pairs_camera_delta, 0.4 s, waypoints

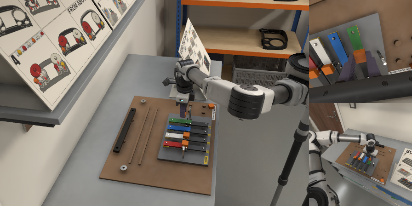R 126 41 1317, 2 79 61, 26 -59 76, 24. Base. Camera 915, -2 -80 -60

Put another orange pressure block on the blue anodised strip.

position x=+15 y=+41 z=-36 rotation rx=-0.3 ry=-2.9 rz=-2.5 grip=-9 | base forward=+0 left=+0 turn_left=+0.0
